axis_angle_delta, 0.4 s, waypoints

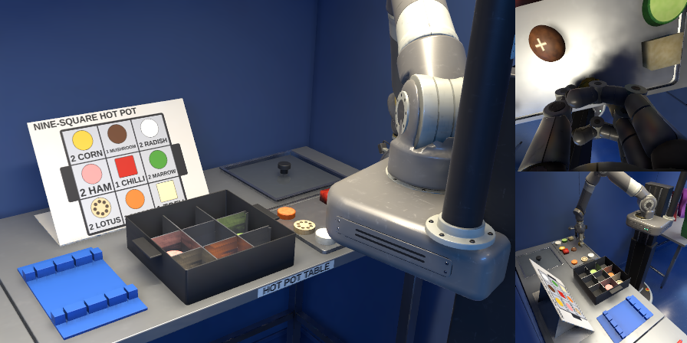R 334 -433 40, -1 -1 -100, -50 -87 1, 47, tips 0 -56 187, 30 -26 118, 0 14 190, -30 -25 119. Base. Camera -329 878 725, 61 -70 -38, -75 -67 3

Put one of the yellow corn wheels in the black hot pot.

position: 0.0 0.0 2.6; rotation: -0.54 0.44 -0.72 0.2; gripper: 3.2; thumb: 0.0 0.2 0.0; index: 0.1 0.0 0.0; middle: 0.0 -0.1 0.1; ring: 0.0 0.0 0.0
